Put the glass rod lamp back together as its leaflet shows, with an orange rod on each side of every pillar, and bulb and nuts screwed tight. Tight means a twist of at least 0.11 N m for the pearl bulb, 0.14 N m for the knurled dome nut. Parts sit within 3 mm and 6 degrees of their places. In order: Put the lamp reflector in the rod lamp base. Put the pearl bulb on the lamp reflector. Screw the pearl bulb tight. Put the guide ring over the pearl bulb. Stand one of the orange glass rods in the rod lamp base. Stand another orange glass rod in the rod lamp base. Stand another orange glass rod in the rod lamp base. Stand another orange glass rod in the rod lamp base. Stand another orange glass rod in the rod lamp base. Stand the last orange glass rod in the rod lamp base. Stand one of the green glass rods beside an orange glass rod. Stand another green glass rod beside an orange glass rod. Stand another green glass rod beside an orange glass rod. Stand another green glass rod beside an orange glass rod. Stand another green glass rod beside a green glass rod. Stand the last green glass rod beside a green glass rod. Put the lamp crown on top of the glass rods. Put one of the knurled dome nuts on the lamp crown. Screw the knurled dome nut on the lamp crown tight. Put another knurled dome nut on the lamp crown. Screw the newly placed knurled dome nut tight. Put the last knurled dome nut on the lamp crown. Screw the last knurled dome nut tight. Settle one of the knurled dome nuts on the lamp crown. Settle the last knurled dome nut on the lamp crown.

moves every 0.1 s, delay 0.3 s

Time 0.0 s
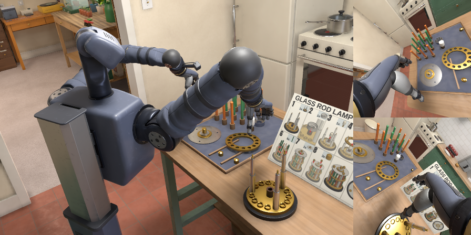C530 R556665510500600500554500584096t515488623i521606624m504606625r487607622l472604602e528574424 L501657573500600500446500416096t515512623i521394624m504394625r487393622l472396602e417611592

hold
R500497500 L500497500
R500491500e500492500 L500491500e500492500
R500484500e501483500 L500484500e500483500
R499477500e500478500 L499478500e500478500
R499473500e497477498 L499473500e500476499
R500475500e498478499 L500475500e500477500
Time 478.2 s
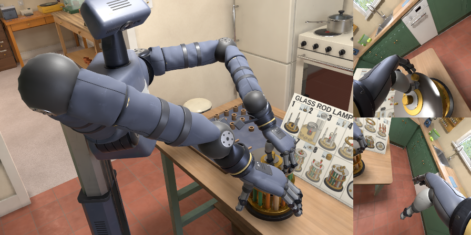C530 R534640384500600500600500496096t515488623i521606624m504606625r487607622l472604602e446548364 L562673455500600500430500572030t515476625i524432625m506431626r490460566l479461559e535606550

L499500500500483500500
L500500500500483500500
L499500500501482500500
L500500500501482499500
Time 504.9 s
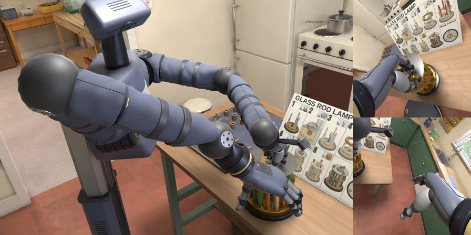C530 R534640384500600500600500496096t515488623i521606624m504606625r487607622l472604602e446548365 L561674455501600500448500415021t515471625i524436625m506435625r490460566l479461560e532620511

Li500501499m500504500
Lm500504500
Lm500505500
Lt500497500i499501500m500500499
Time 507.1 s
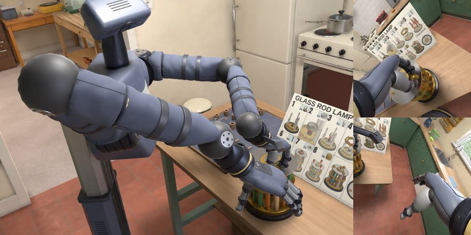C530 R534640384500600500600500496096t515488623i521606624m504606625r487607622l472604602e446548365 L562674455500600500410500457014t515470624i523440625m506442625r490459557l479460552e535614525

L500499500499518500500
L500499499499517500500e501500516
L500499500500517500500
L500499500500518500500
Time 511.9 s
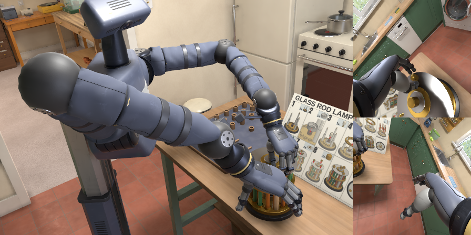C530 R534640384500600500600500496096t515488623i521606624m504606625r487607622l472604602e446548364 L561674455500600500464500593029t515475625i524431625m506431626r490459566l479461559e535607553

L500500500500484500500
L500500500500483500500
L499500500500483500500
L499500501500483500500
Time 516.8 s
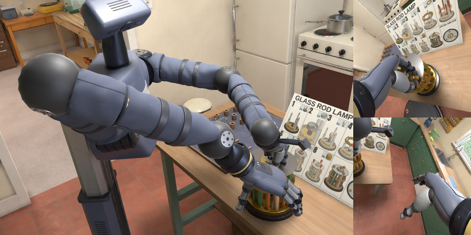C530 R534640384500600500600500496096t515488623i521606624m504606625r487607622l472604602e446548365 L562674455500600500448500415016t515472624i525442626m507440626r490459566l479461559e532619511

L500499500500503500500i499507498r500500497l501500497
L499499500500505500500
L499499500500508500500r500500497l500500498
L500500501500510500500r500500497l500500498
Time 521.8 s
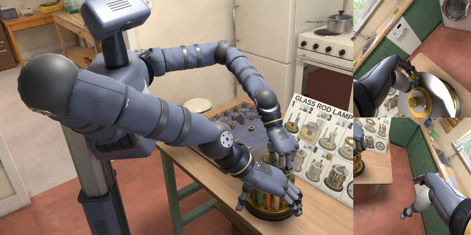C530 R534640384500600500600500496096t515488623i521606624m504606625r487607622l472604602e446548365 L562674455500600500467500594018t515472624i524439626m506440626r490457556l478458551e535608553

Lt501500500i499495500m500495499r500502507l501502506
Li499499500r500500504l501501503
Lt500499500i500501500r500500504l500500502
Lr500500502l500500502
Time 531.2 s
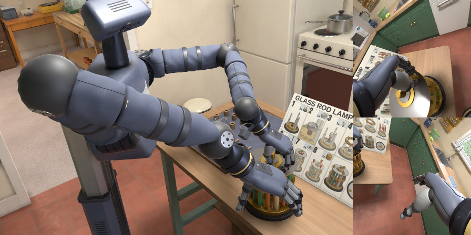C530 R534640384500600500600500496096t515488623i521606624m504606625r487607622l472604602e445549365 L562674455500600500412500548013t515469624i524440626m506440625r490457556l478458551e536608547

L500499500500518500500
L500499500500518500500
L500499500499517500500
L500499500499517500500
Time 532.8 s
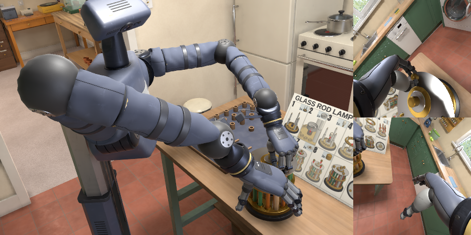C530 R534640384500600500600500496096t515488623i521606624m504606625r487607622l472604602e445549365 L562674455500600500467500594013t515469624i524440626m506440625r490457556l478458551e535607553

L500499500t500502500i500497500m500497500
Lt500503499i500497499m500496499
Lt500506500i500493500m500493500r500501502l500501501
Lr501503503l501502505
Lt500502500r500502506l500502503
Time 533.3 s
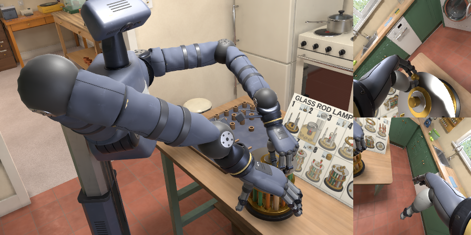C530 R534640384500600500600500496096t515488623i521606624m504606625r487607622l472604602e445549365 L562673455500600500466500594019t515472625i524438626m506438625r490457556l478458551e535607553

Lr500501504l501502505
Lr500500503l500500503
Lm501499500r500499504
Ll500500502
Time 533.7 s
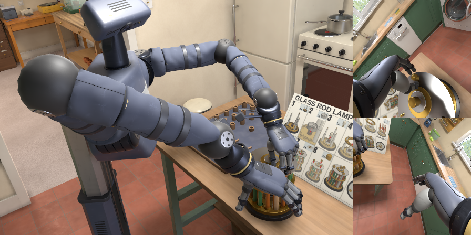C530 R534640384500600500600500496096t515488623i521606624m504606625r487607622l472604602e445549365 L562673455500600500466500594030t515476624i524431626m506432625r490460560l478460554e535607553

Lr500500502
Lr500500502
Ll501500501
L500500500500499500500r500500501
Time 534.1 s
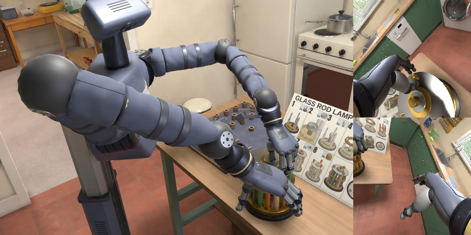C530 R534640384500600500600500496096t515488623i521606624m504606625r487607622l472604602e445549365 L562674455500600500466500594029t516476624i524431626m507431626r490459565l478460558e535607553

L500500500500497500500
L500500500500494500500l500501501
L500500500500491500500
L500500500500488500500
L500500500500485500500
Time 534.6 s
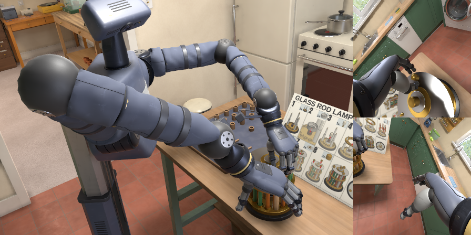C530 R534640384500600500600500496096t515488623i521606624m504606625r487607622l472604602e445549365 L562674455500600500463500593030t516476624i524431626m507431626r490459566l479460559e535607553

L500501500501483500500
L500501500501483499500
L500500500500483499500
L499500500500482500500
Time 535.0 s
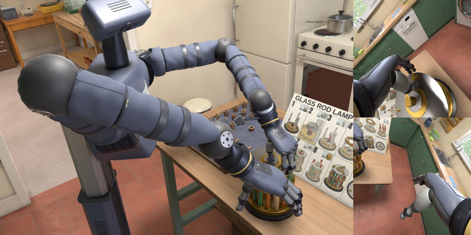C530 R534640384500600500600500496096t515488623i521606624m504606625r487607622l472604602e445549365 L562674455499600500446500584030t516476624i524431626m507431626r490459566l479461560e535606552

L499500500500482500500
L499499500500482500500
L500499500500482500500
L500500500500482500500
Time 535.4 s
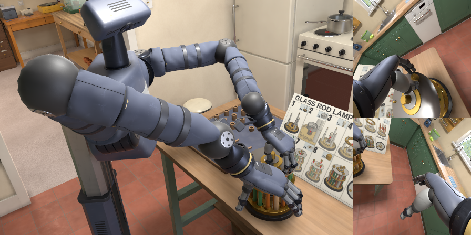C530 R534640384500600500600500496096t515488623i521606624m504606625r487607622l472604602e445549365 L562674455500600500428500569030t516476624i524431626m507431626r490459566l479461560e535606550

L500501500500482500500
L500500500500483500500
L500500500500483500500
L500500500501482500500
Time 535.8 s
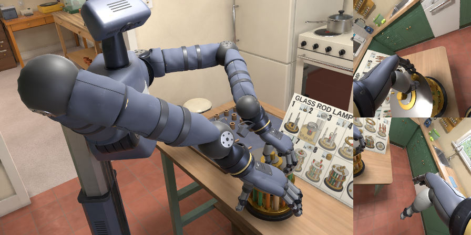C530 R534640384500600500600500496096t515488623i521606624m504606625r487607622l472604602e445549365 L562674455500600500410500544030t516476624i524431626m507431626r490459566l479461560e536608545

L500500500501482500500
L499500500500483500500
L499500500500483500500
L499500500500482500500
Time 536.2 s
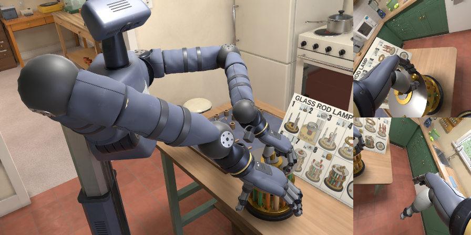C530 R534640384500600500600500496096t515488623i521606624m504606625r487607622l472604602e445549365 L562674455500600500402500522030t516476624i524431626m507431626r490459566l479461560e537609540

L499501500500482500500
L500501501501483500500
L501500501501483500500
L500500500500482500500e498508485
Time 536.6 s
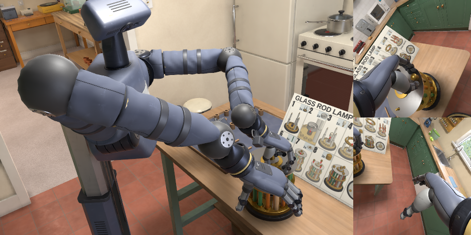C530 R534640384500600500600500496096t515488623i521606624m504606625r487607622l472604602e445549365 L561674455500600499400500492030t516476624i524431626m507431626r490459566l479461560e536610532

L500500500500482500500e497516486
L499500501500482500500
L499500501500483500500e496510486
L500501501501483500500
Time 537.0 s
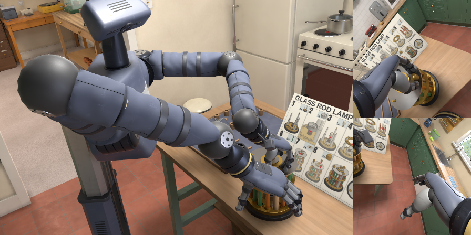C530 R534640384500600500600500496096t515488623i521606624m504606625r487607622l472604602e445549365 L561674455500600500406500465030t516476624i524431626m507431626r490459566l479461560e536614526

L500501500501482500500
L499501500500482500500e497500484
L499499499500483500500
L500499500500484500500
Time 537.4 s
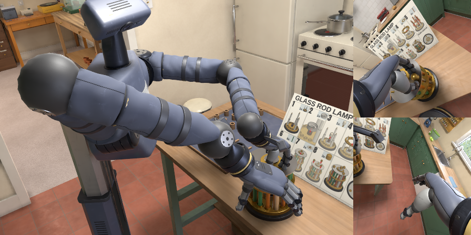C530 R534640384500600500600500496096t515488623i521606624m504606625r487607622l472604602e446548365 L561674455500600500417500445030t516476624i524431626m507431626r490459566l479461560e535617521

L500500500500485500500
L500500500500488500500
L500500500500491500500
L500500500500493500500
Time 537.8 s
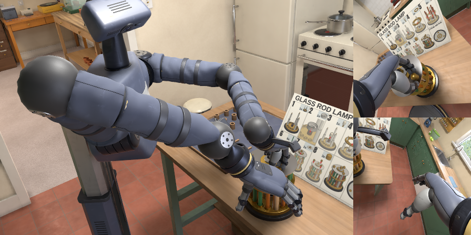C530 R534640384500600500600500496096t515488623i521606624m504606625r487607622l472604602e445549365 L561674455500600500436500423030t516476624i524431626m507431626r490459566l479461560e533618513

L500500501500496500500
hold
hold
Lt499496501i500507500m500506500
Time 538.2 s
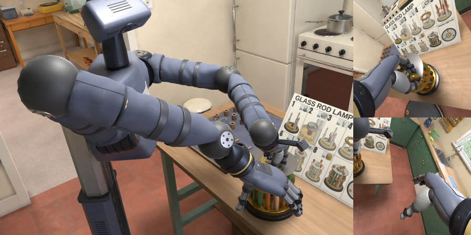C530 R534640384500600500600500496096t515488623i521606624m504606625r487607622l472604602e445549365 L561674455500600500447500415030t516476624i524431626m507431626r490459566l479461560e532619511

Lt499496501
Lt500495500i500507500
Lt500494500i499507500m500506500
Lt500493500i500507500m500506500
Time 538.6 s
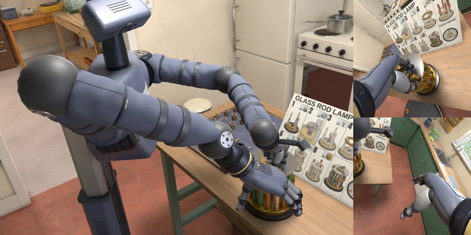C530 R534640384500600500600500496096t515488623i521606624m504606625r487607622l472604602e445549365 L561674455500600500447500415023t515473625i524436626m507435626r490459566l479461560e532619511

Lt500499500i500502500m500506500
L500500500500499500500t500495498i499505498m499502499
Lt501486496i498508497m499505497r500500498l500499498
Lt502482494i498510496m499506496r500500497l501500497
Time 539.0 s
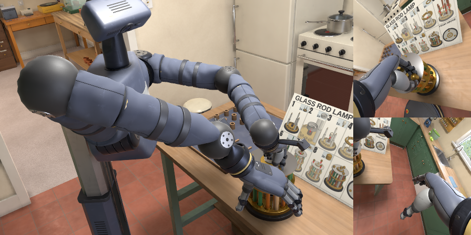C530 R534640384500600500600500496096t515488623i521606624m504606625r487607622l472604602e445549365 L561674455500600500447500415015t515471626i525440627m507440626r490459566l479461560e532619511

Li498509497
Lr500500497l501499497
L500499501500502500500i498510497r500500497l501500497
L500499501500504500500
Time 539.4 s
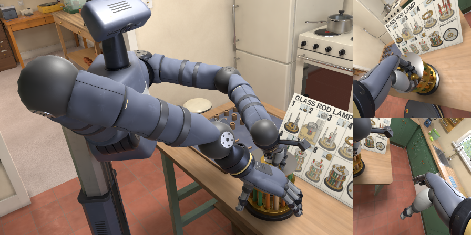C530 R534640384500600500600500496096t515488623i521606624m504606625r487607622l472604602e445549365 L561675455500600500448500415013t515469624i524441626m506441625r490459563l479461557e532619511

L501499501500507500500r500500497l500500498
L501499501500509500500
L500499500500512499500t501484495m500505498r500499497l500500498
L501499500500515499500t501483495l500499498
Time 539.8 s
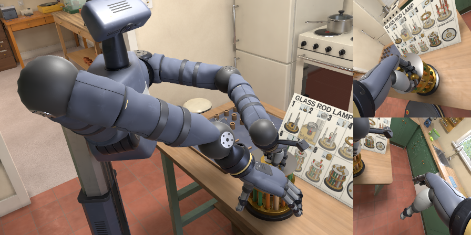C530 R534640384500600500600500496096t515488623i521606624m504606625r487607622l472604602e445549365 L561675455500600500443500418013t515469624i524441626m506441625r490460560l479461554e532618512

L501499500500517500500m500506498r500499498
L501499500500517501500t502484496m500505498
L500499500500518500500t503482494i498510496m500506497r499499499l500499499
L500499500500518500500t503484495i498509497m500505498r499499499e504498516
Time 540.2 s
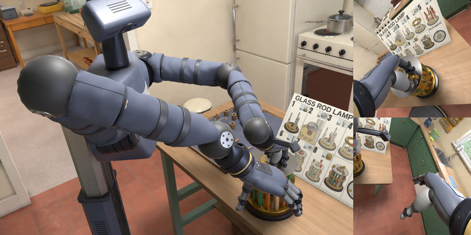C530 R534640384500600500600500496096t515488623i521606624m504606625r487607622l472604602e445549365 L561675455500600500427500432013t514469624i524441626m506441625r490459557l479460552e534616517

Re501499499 L500499500500518500500l500499499
L500499500500517500500t503483495i498510497r500499499e502503516
L500499500500517500500t502484496
L500499500499518500500
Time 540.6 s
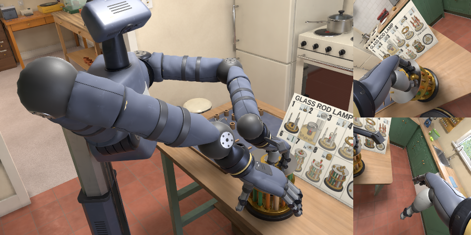C530 R534640384500600500600500496096t515488623i521606624m504606625r487607622l472604602e445549365 L561674455500600500411500454013t514469624i524441626m506441625r490458556l478459551e535615523

L500499500499518500500t502484495
L500499500500517500500
L500499500500517500500
L500499500500518500500
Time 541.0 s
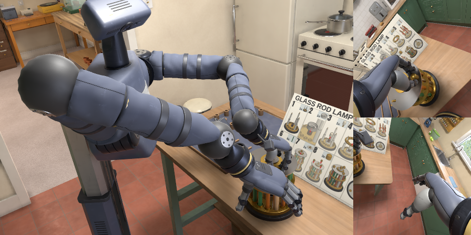C530 R534640384500600500600500496096t515488623i521606624m504606625r487607622l472604602e445549365 L562674455500600500402500479013t514469625i525442626m506441625r490457556l478458551e536614530

L500499500500518500500
L500499500500518500500
L500499500500518500500
L499499500500517501500
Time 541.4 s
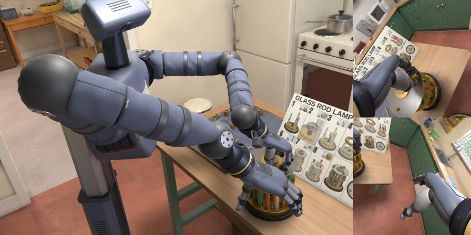C530 R534640384500600500600500496096t515488623i521606624m504606625r487607622l472604602e445549365 L562674455500600500400500503012t514469625i525442626m506441625r490457556l478458551e536613535

L499499500499517501500
L499499500499518500500
L499499500500518500500
L499499500500517500500t504484495i497511496
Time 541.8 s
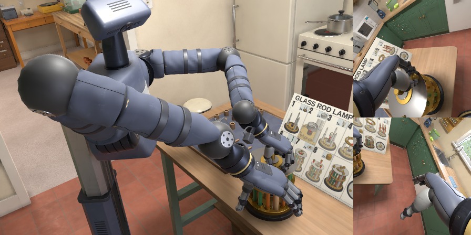C530 R534640384500600500600500496096t515488623i521606624m504606625r487607622l472604602e445549365 L562674455500600500405500532012t514469625i525441626m506441625r490457556l478458551e536611543

L500499500500517500500
L500499500500518500500
L500498500500518500500
L499499500500518500500
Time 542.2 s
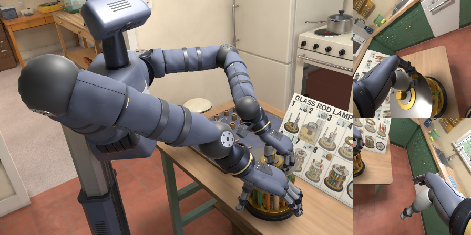C530 R534640384500600500600500496096t515488623i521606624m504606625r487607622l472604602e445549365 L562674455500600500415500553012t514468625i525441626m506441625r490457556l478458551e536610547

L499499500500517501500
L499499500500517501500
L499499499500517500500
L498499500500517500500
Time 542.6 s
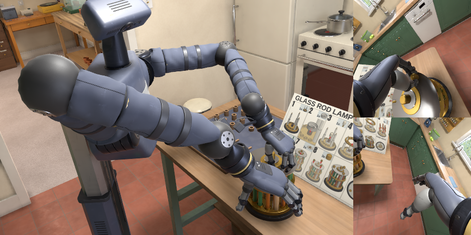C530 R534640384500600500600500496096t515488623i521606624m504606625r487607622l472604602e445549365 L562674455500600500435500576012t515469625i525441626m506441625r490457556l478458551e535608552

L498499500499516500500
L498499499500513500500
L498499500500510500500t503481494i497512495m500506497
L498499500500507500500t503479493i497513495m500507497
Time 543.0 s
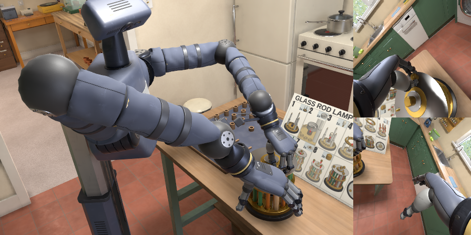C530 R534640384500600500600500496096t515488623i521606624m504606625r487607622l472604602e445549365 L562674455500600500456500590012t515469625i525441626m506441625r490457556l478458551e535608553

L498499500500504500500i497514495m500508497
hold
Lt504479493
hold
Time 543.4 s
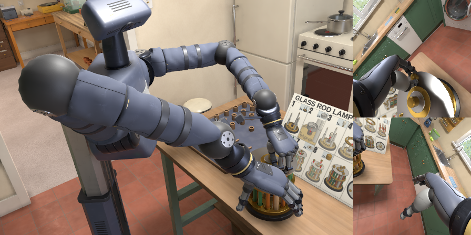C530 R534640384500600500600500496096t515488623i521606624m504606625r487607622l472604602e445549365 L562674455500600500467500594012t514468625i524442626m506441625r490457556l478458551e535609553

hold
Lt502489497i498507497m500504498
Lt499500500i499500500m500501500
Lt500502500i500498500m500498500
Lt500503500i500497500m500497500
Lt501503500i500497500m500496500
Lt501507500i500490500m500492500r500501502l500501501
Lt501505499i500491499m500492499r500503503l501503503
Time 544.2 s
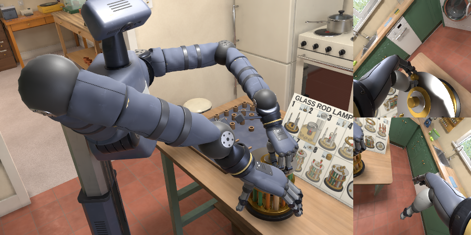C530 R534640384500600500600500496096t515488623i521606624m504606625r487607622l472604602e445549365 L562674455500600500467500594017t514471625i525440626m506439626r490457556l478458551e535609553

Lt500502499i499494499m500494499r500502506l501502505
Lt500499500m501498500r500501504
Ll500500503
Li500501500r500499504l500500503
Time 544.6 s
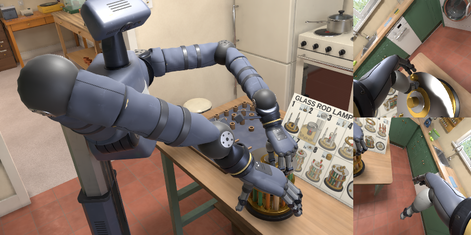C530 R534640384500600500600500496096t515488623i521606624m504606625r487607622l472604602e445549365 L561674455500600500467500594031t515476624i524431625m506431625r490460559l479461553e535609553

Lm500501500
hold
Lr500500502l500500502
Lr500501501
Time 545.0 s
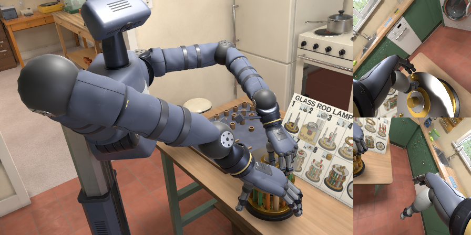C530 R534640384500600500600500496096t515488623i521606624m504606625r487607622l472604602e445549365 L561674455500600500467500594030t515475625i524431625m507430625r490459563l479461557e535609553

L500500500500499500500
L500500500500497500500
L500500500500494500500
L500500501500490500500
L500499501500488500500
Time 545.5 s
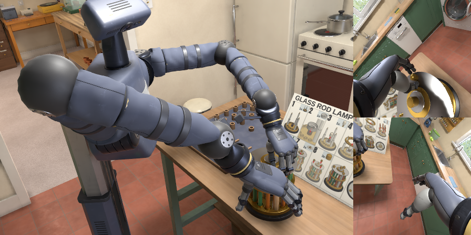C530 R534640384500600500600500496096t515488623i521606624m504606625r487607622l472604602e445549365 L561674455500600500465500594029t515475625i524431625m506431625r490460566l478461559e535608553

L500499501500486500500
L500499500500483500500
L500500499500482500500
L500500499500482500500
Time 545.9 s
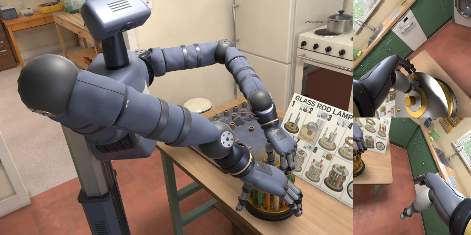C530 R534640384500600500600500496096t515488623i521606624m504606625r487607622l472604602e445549365 L561674455500600500449500586029t515475625i524431625m506431625r490460566l478461559e535607553

L500500500500483500500
L500500500500483500500
L500500501500482500500
L500501501500482500500
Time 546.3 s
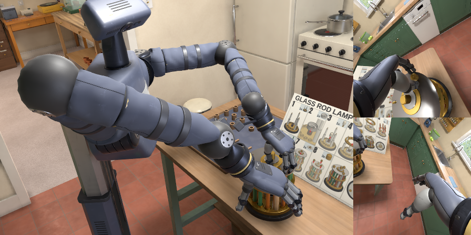C530 R534640384500600500600500496096t515488623i521606624m504606625r487607622l472604602e445549365 L562674455500600500428500569029t515475625i524431625m506431625r490460566l478461559e535608551

L500501500501482500500
L500500499501482500500
L500499499500482500500
L499500500500483500500
